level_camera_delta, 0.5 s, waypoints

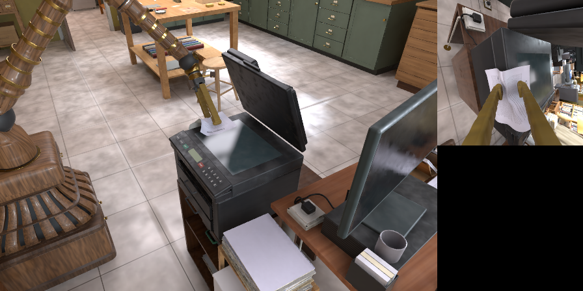R -43 748 1213, 36 70 -61, 35 -71 -61, 47. Camera 1585, -2 59 81, 100 3 0

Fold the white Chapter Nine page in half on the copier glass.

R500502498502500501488
